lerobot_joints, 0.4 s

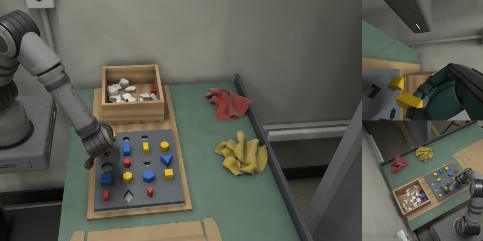R joints 32 27 -5 118 -132 -81 -16, 365 -43 107, 44 42 -79, -50 85 18, 15, tips 13 19 104, 17 46 105, 4 47 105. Torso joints 505. Base. Camera 421 -851 897, 15 72 -67, 99 -16 5
{"j1.pos": 31.8, "j2.pos": 27.4, "j3.pos": -4.7, "j4.pos": 118.5, "j5.pos": -131.9, "j6.pos": -81.1, "j7.pos": -15.9, "grip.pos": 18, "thumb_x.pos": 12.9, "thumb_y.pos": 19.0, "thumb_z.pos": 104.4, "index_x.pos": 17.4, "index_y.pos": 46.0, "index_z.pos": 105.3, "middle_x.pos": 3.6, "middle_y.pos": 46.7, "middle_z.pos": 105.3, "t1.pos": 504.7, "forward.pos": 0.0, "left.pos": 0.0, "turn_left.pos": 0.0}

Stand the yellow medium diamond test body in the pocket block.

{"j1.pos": 34.6, "j2.pos": 27.7, "j3.pos": -4.1, "j4.pos": 119.8, "j5.pos": -137.1, "j6.pos": -80.2, "j7.pos": -36.4, "grip.pos": 1, "thumb_x.pos": 13.8, "thumb_y.pos": 33.0, "thumb_z.pos": 101.4, "index_x.pos": 16.6, "index_y.pos": 37.4, "index_z.pos": 101.9, "middle_x.pos": 4.0, "middle_y.pos": 41.4, "middle_z.pos": 103.0, "t1.pos": 504.7, "forward.pos": 0.0, "left.pos": 0.0, "turn_left.pos": 0.0}
